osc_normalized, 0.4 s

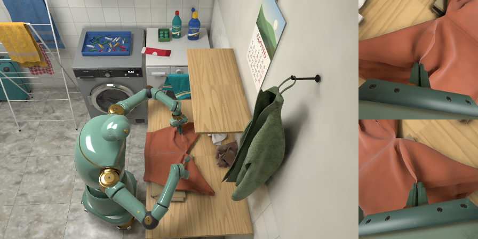R 550 -153 919, 19 37 -91, 89 -45 0, 3. L 562 171 891, 17 -39 -91, -91 -42 0, 2. Base. Camera 436 -893 2450, 6 60 -80, 100 -6 3

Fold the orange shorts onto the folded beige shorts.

[0.072, 0.028, 0.146, 0.000, 0.000, 0.000, 0.91, 0.063, -0.029, 0.164, 0.000, 0.000, 0.000, 0.97, 0.000, 0.000, 0.000]
